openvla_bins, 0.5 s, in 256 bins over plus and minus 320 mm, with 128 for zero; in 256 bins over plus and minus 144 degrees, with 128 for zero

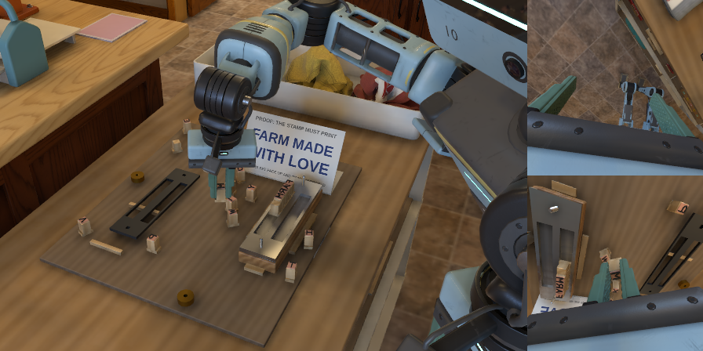R -76 25 1024, -7 73 68, -99 2 -12, 15. L 159 192 431, -2 81 59, -23 -58 78, 110. Base. Camera 737, 2 -81 -59

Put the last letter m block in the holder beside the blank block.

160 133 128 128 147 144 22 128 128 128 128 128 128 255 128 128 128
